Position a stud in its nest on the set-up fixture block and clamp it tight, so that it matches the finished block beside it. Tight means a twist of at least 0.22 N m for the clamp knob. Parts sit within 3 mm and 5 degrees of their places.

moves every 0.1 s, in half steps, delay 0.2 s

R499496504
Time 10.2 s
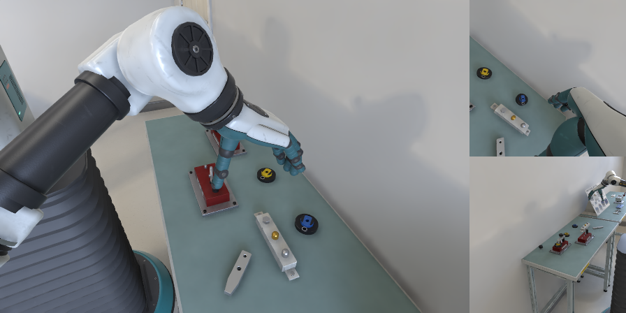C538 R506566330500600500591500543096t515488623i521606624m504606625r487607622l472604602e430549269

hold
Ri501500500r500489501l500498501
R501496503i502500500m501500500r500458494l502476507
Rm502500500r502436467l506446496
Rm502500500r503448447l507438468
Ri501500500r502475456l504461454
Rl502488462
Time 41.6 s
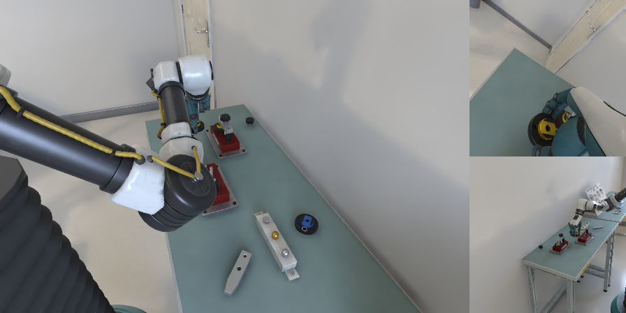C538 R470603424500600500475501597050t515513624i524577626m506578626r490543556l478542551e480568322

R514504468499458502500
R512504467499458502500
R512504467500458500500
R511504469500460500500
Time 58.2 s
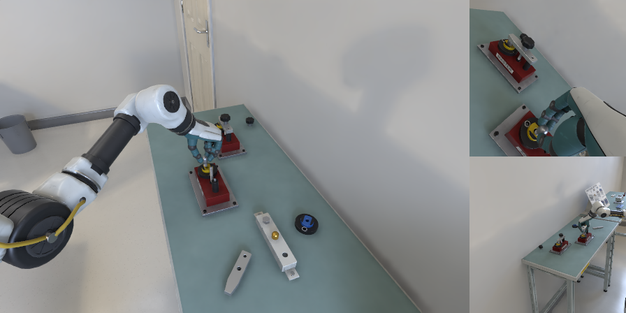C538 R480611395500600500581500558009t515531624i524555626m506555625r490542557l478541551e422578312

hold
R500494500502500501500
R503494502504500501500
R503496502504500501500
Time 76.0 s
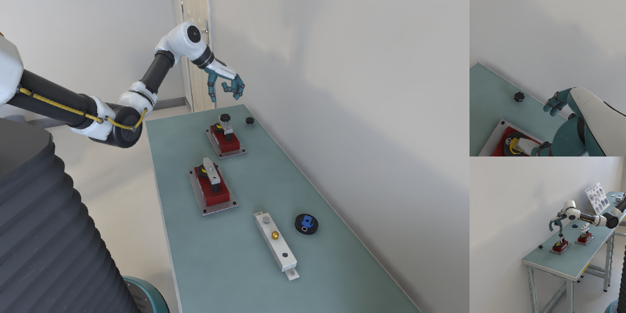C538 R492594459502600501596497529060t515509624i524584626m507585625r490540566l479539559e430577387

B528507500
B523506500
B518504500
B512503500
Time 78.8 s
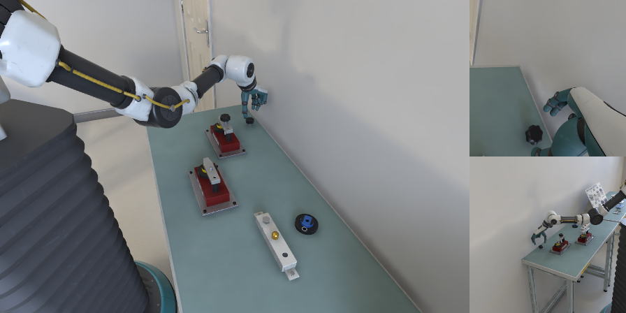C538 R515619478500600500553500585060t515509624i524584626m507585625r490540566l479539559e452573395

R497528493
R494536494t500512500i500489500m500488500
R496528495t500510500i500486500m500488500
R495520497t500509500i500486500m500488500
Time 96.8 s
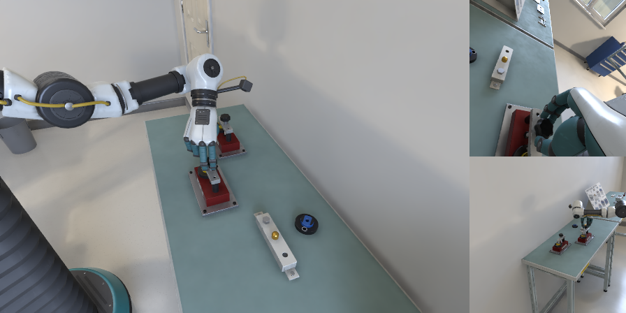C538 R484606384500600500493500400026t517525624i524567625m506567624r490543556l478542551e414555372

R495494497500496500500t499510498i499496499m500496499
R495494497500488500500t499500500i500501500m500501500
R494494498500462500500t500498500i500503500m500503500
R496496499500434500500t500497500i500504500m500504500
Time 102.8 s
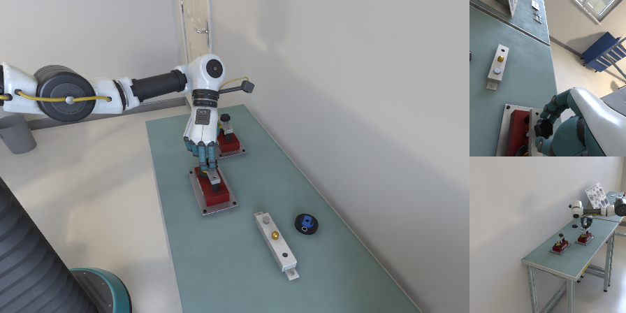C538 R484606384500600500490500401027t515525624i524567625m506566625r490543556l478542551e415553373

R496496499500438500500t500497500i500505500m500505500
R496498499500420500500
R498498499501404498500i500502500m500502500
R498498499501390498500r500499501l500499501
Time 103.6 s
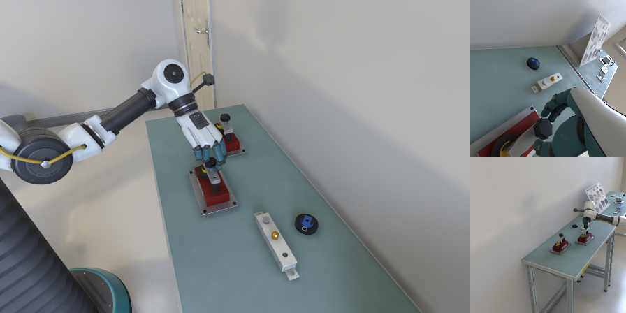C538 R484606384500600500585500447036t515521625i524572625m506572625r490542558l478541554e400581352

R499496502500380500500r500499505
R497496501502380501500
R496496502502380501500r500500502l500500502
R496496502502380501500r500500501
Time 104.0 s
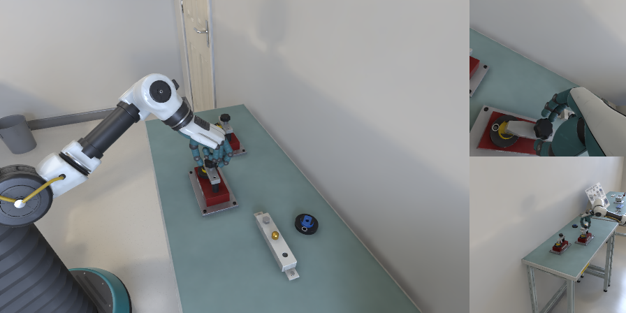C538 R484605384500600499597500525036t515521625i524572625m506572625r490540565l479539558e402585331

R496496502502386501500
R497496501503392502500
R497496501503396502500
R499494502503396502500
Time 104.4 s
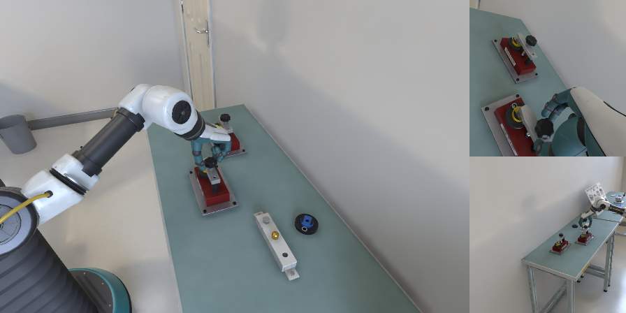C538 R484606385501600498552501585037t515521625i524572625m506572625r490540566l478539560e412577316

R497494501502396501500
R497496501501392503500
R496496502501404503500
R495494504502440501500
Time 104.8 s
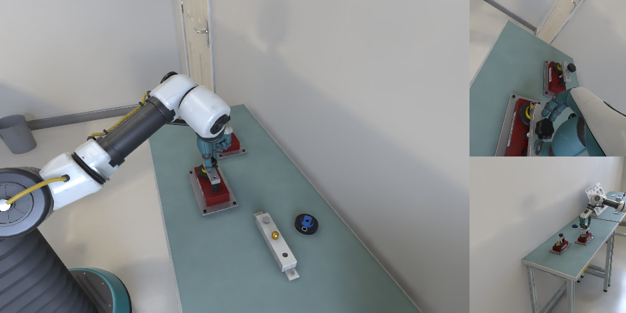C538 R484606384501600499484501599037t515521625i524572625m506572625r490540566l478539560e421568324

R494494501500476500500
hold
hold
R496496499500502500500t500504499i500498500m500498500
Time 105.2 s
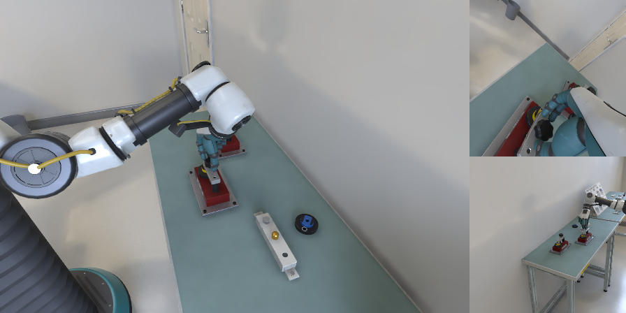C538 R484606385500600500458500591037t515521625i524572625m506572625r490540566l478539560e424563333

R497496501500504500500t500513499i500488500m500489500
R497496501500512500500t500512500m500489500
R497496501500526500500t500502500i499501500m500501500
R497498501500556500500t501510497i499502499m499500498r500500498l501500498
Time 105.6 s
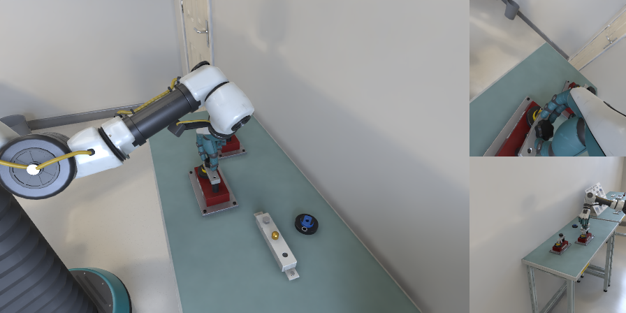C538 R484605385500600500462500592027t515524625i525565626m507567626r490540566l478539560e424564332

R498498499500584500500t502519494i498499498m499496497r500500497
R496498499501600498500t502521494i499493498m499493497l501500497
R496496502501604498500t502521494i499489497m500490497r500500497l501500497
R496496502501608498500i499488497r500500497
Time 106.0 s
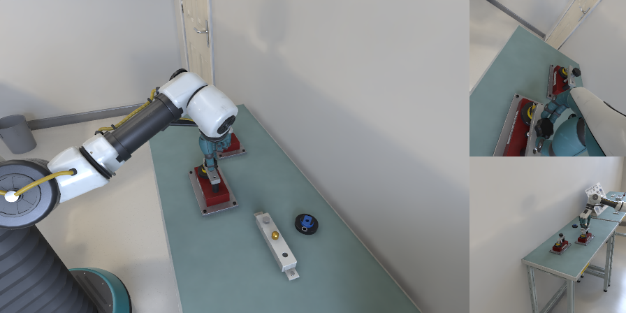C538 R484606384500600499509501600027t514526624i524569625m506568625r490540564l479539558e418570319

R498496503501610498500r500500497l500500498
R499496502501612498500t503520494i498490497r500500497l500500498
R499496502501616498500l500500498
R498496499500618500500t504520494r500501497l500501498
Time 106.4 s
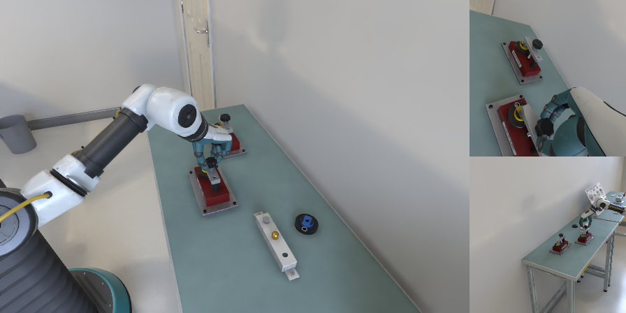C538 R484606385500600500573500569026t513526624i524567625m506568625r490540560l479539555e408580318

R498496499498618499500
R498496499497618501500
R498496499497620501500r499501499l500501499
R497496498497618501500
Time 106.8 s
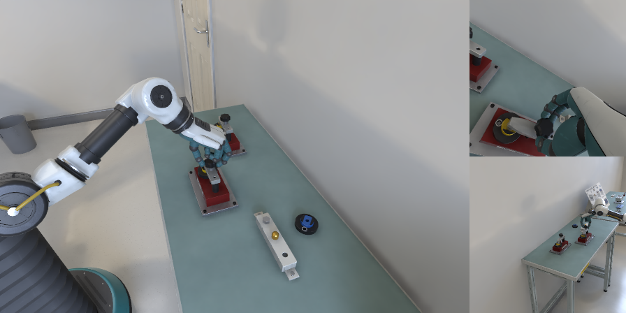C538 R484606384500600501600500497026t515526624i524568625m506567625r491541558l479540553e400586338

R497494498497618498500
R497494498496618499500t502520494r500501499l500501499
R496494499497616501500
R495494497498610499500
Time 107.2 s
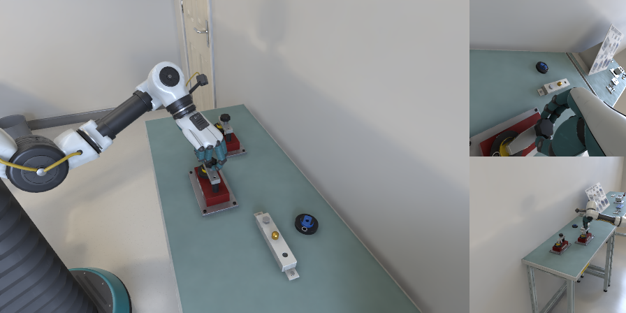C538 R484606384500600501568500427026t515526624i524567625m506567625r490542557l478541552e402578358

R495494497498594499500
R495494497500584500500
R495494497500564500500
R495494497500534500500t500521494r500501499
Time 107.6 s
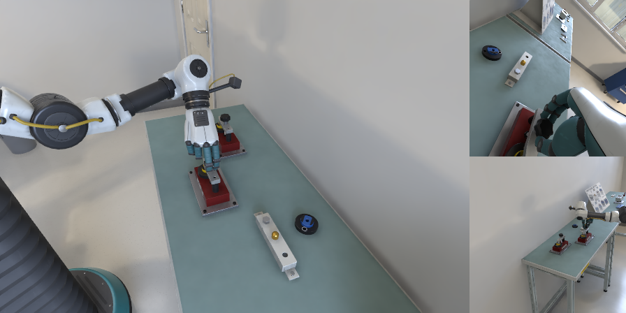C538 R484606384500600500509500400026t516526624i524567625m506567625r490542556l478542551e411561370

hold
hold
R495494497500500500500
hold
hold
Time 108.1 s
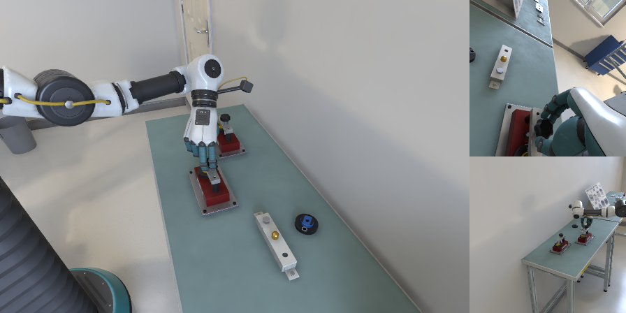C538 R484606384500600500493500400026t515525624i524567625m506567625r490543556l478542551e414555372

R495494497500496500500t500516496i499493499m500494498
R495494497500488500500t500505499i500498499m500498499
R495494497500462500500t500499500i500501500m500501500
R495496497501436498500t500497500i500503500m500503500
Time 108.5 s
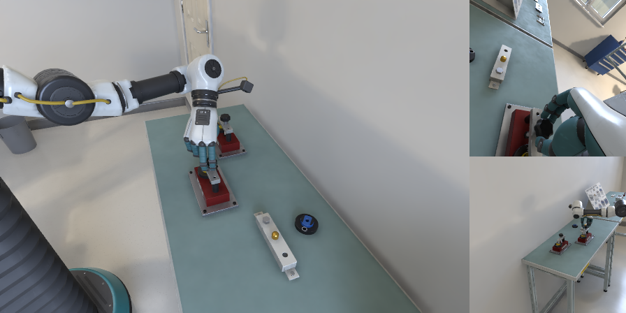C538 R484606384500600500494500400027t515525624i524567625m506567625r490543556l478542551e414555372

R496496499501416498500i500504500m500504500
R497498501500400500500t499499500i500502500
R500498500500386500500
R498498499500380500500m500501500r500499502l500499501
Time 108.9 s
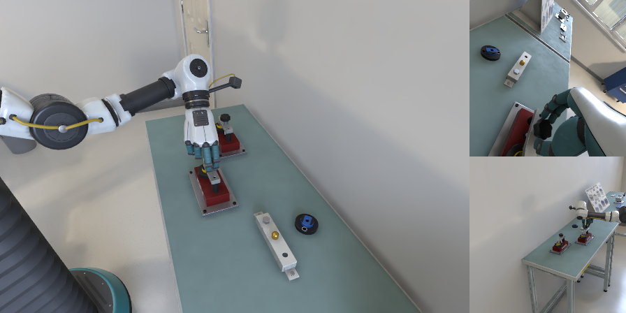C538 R484605384500600500536500407033t516522624i524570625m506570625r490543556l478542551e406572363

R498496499501380498500i500501500m500501500r500498506l500500503
R497496501501380498500r500499504l500499503
R499496502501380498500r500497504l501498506
R498496503500378500500r500499505
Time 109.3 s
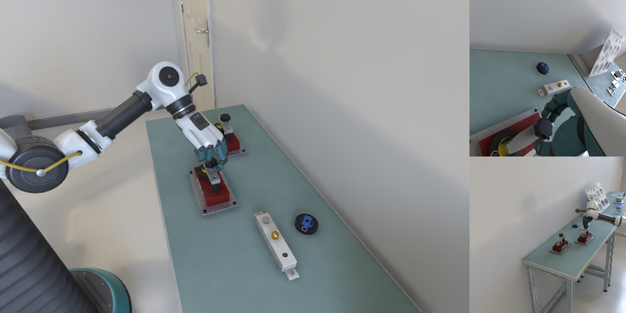C538 R484606384500600500592500461035t515521625i524571625m506571625r490541559l478541553e400584346

R496496502500378500500l500500503
R496496502502378501500l500500502
R496496502502378501500i500501501r500500502
R497496501503384502500
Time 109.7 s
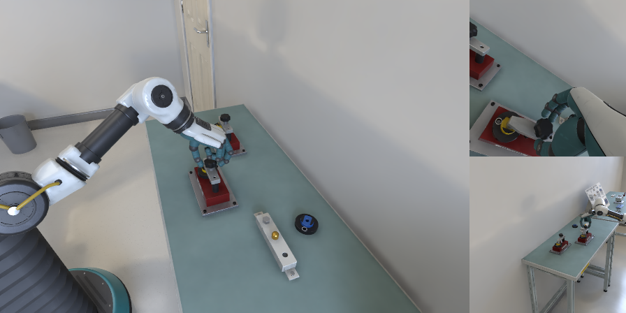C538 R484606385500600499591500540035t515521625i524571625m506572625r490540564l478540558e405583324

R497496501503392502500r500500501l501500501
R497494501503396502500
R496494502502394501500
R497494501502396501500
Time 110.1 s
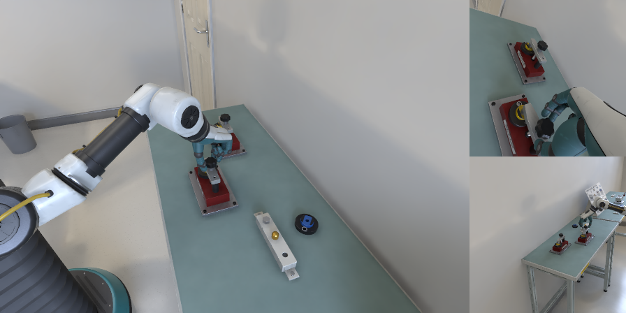C538 R484606385501600499538501593036t515521625i524573626m506572625r490540566l479539559e415573316

R496494502502396501500
R496494502502406501500
R493494503502440501500
hold
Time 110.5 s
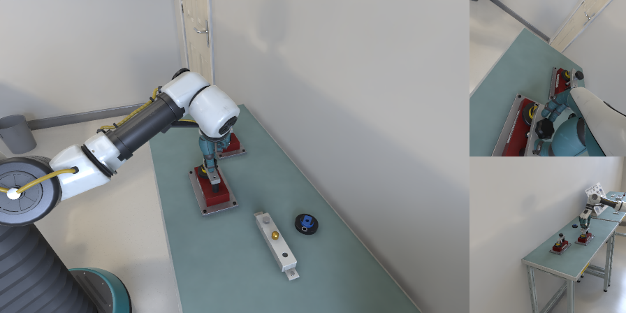C538 R484606385501600500470501595036t515521625i524573626m506572625r490540566l479539560e424564331

hold
R497494498500500500500
hold
hold
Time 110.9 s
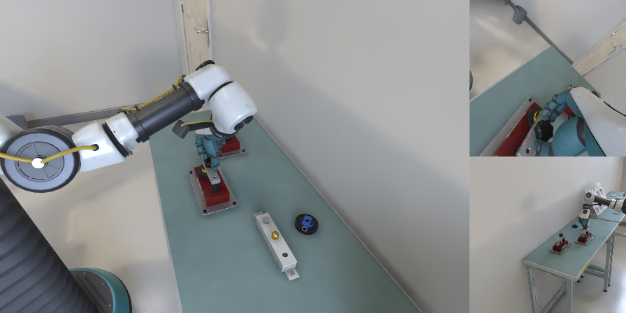C538 R484606385500600500453500588036t515521625i524573626m506572625r490540566l479539560e425562335

Rt500502500i500497500
Rt500501500i500488500m500489501
R496496499500504500500t500506499i500496499m500498500
R496496499500512500500t501514497i499496498m500497498r500500498l500500498
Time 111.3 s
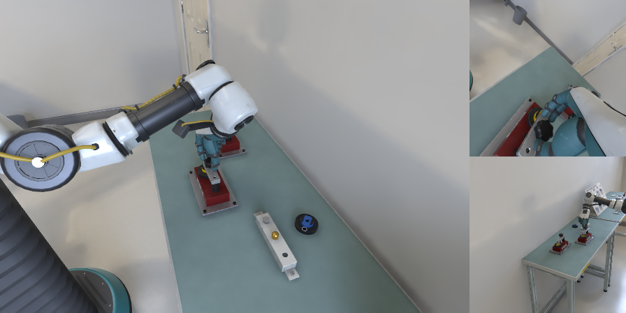C538 R484606385500600500453500588035t515521625i524571626m506571625r490540566l479539560e425562335

R498496499498526499500t502521494i499496497m500497496r500500497
R498496499498556499500t502521494i499493498m500494497l500500497
R497496501500586500500t502520495i499491498m500492498r500500497
R496494502501600498500i498490498r500500497l501500498
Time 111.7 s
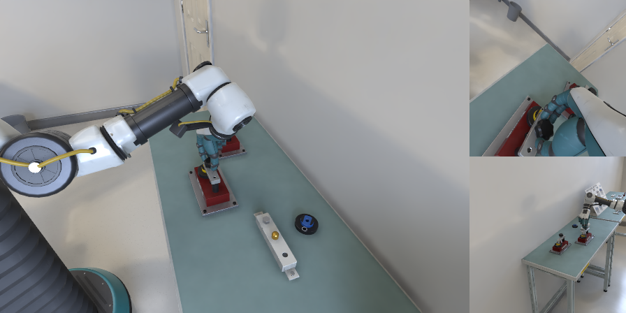C538 R484606384500600499464501593027t515525624i524567625m506568624r490540564l479540558e423565329

R496496502501604498500r500500497l501501498
R497496501501606498500r500500497l501501498
R497496501503608499500r500500497l500500498
R499496502500608500500l500500498
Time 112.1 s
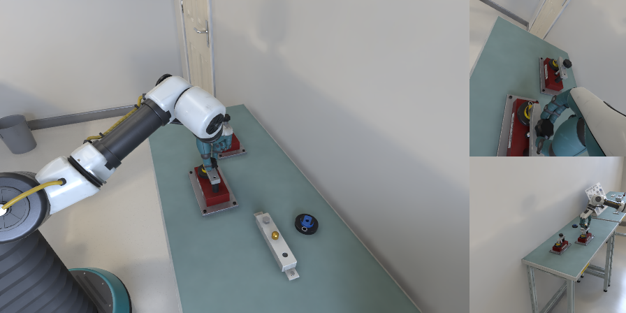C538 R484606385500600499529501596026t514526624i524566625m507567624r490540561l479540555e414574315

R500496500500612500500t503519495r500501498l500500498
R500496500498616499500
R498496499498620499500
R498496499497622501500m499492497r499501499l500501499
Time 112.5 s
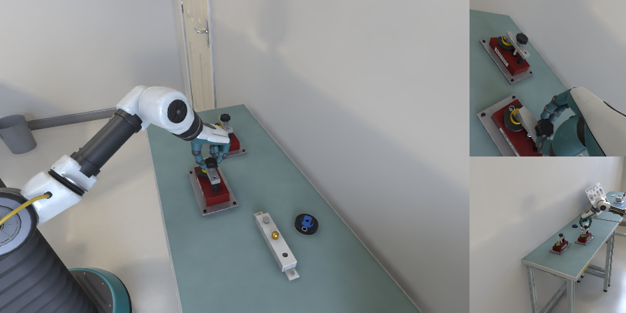C538 R484606385500600501586500552026t515526624i524567625m507568624r491540558l479540553e404584324

R498496496497620501500
R497496498497620501500
R497496498497620501500i499490497r500501499l500501499
R495496497497620501500
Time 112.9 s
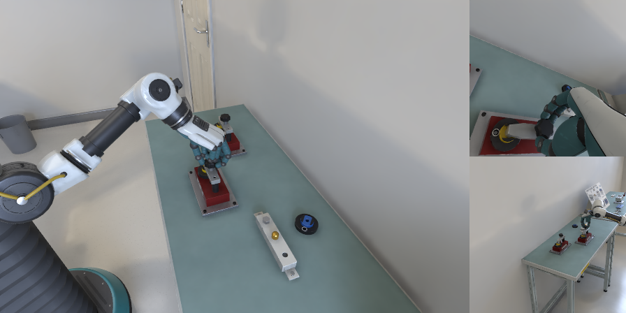C538 R484606385500600501597500474026t516526624i524567625m506567624r490541557l478541552e400584347

R495496497499618502500
R495496497499612502500
R494494498497598501500
R494494498498584499500
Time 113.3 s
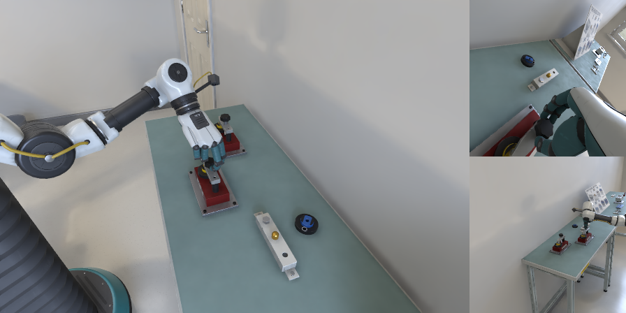C538 R484606384500600501548500413026t516525624i524566625m506567624r490542556l478542551e407570364

R492494497500570500500
R492494497500542500500t500520494r500501499
hold
hold
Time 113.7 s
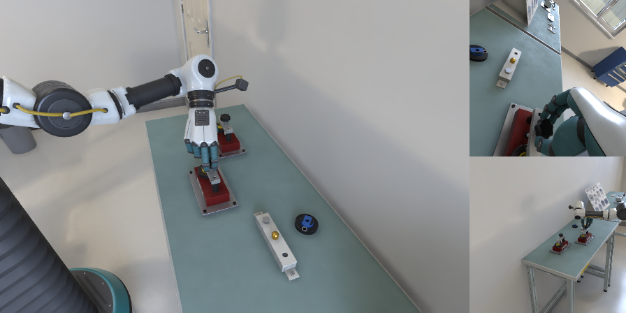C538 R484606384500600500496500400026t516525624i524566625m506567624r490542556l478542551e414555372

hold
R492496497502496501500t500513497i499494499m500496499
R494496498502488501500t500503500i500499500m500499500
R495496497500462500500t500498500i500501500m500502500
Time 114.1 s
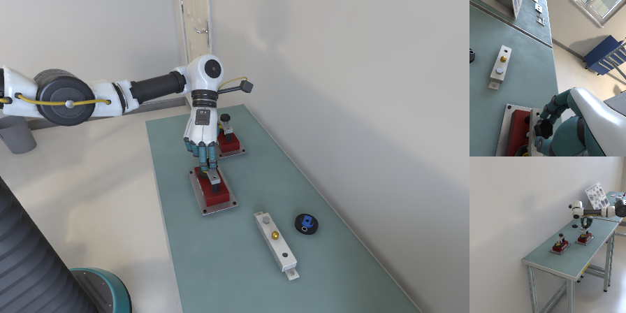C538 R484606384500600500493500400026t516525624i524566625m506567624r490543555l478542551e414555372

R495496497500434500500t499497500i500503500m500504500
R496498499500412500500i500503500
R497498501501398498500m500502500
R499498502501388498500t500499500i500502500r500500501
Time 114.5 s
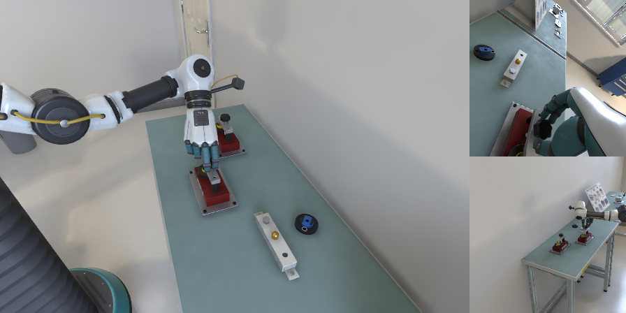C538 R484606384500600500530500404033t516521625i524569625m506570624r490543555l478542551e408567366

R498498499500382500500t500499500m500501500r500499502l500499501
R500496500500382500500t499500500i499502500m500501501r500498506l501498505
R498496499500380500500r500499504l500498504
R499496502501380498500m500501501r500499506l501498506
